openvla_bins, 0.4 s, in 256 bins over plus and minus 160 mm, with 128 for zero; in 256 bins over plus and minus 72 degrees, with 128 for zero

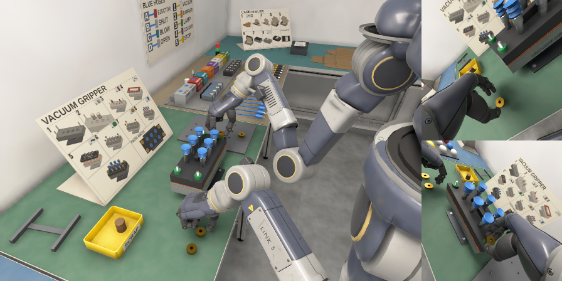R 34 -25 867, 0 82 57, -98 10 -15, 14, tips 16 31 124, 26 60 125, 2 61 124, -10 40 63, -21 39 57. L -28 215 679, -1 82 57, 92 23 -32, 37, tips 15 -21 125, 24 -73 126, 6 -73 126, -10 -40 66, -22 -39 59. Base. Camera 1411, 0 -82 -57

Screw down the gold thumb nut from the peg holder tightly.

128 129 129 128 183 166 1 128 128 128 128 126 127 128 128 128 128 128 125 129 129 126 128 128 128 128 128 128 99 128 128 128 128 128 128 128 128 128 128 128 128 128 128 128 128 128 128
